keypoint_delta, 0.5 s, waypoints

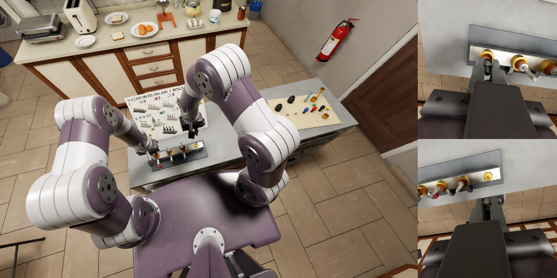R -75 657 378, 0 100 0, 96 0 27, 15. L -292 758 318, -5 98 17, 96 0 27, 15. Base. Camera 1714, 0 89 46, 100 0 0

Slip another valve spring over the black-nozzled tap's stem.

R500500500505500501496500499 L500505500496500498505500501
